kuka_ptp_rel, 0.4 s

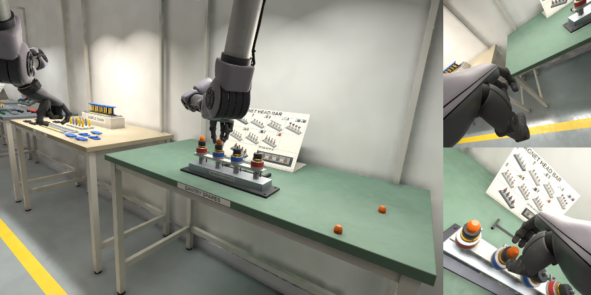R joints 10 -2 82 -34 -74 64, 502 -346 1024, 0 0 -100, 51 -86 0, 33, tips 15 23 124, 23 72 125, 5 72 125, -12 42 60, -27 38 56. L joints 32 6 67 32 -73 -47, 627 249 1066, 0 0 -100, -74 68 0, 26, tips 16 -18 109, 23 -75 110, 5 -43 74, -11 -40 66, -27 -38 59. Torso joints 717. Base. Camera -463 45 1235, 90 -38 -23, -38 -93 5

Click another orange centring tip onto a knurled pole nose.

R: PTP_REL {A1 -6.21, A2 1.34, A3 15.58, A4 0.24, A5 -11.51, A6 0.75}
R: GRIP(36.2)
R: SET_thumb({thumb_x 0.0, thumb_y -1.8, thumb_z 0.2})
R: SET_index({index_x -0.5, index_y 0.7, index_z 0.3})
R: SET_middle({middle_x 0.0, middle_y 1.5, middle_z 0.1})
R: SET_ring({ring_x 0.2, ring_y -1.1, ring_z 4.5})
R: SET_little({little_x -0.5, little_y -0.1, little_z 1.1})
L: PTP_REL {A1 -0.17, A2 0.02, A3 0.22, A4 0.00, A5 -0.09, A6 0.06}
L: GRIP(26.3)
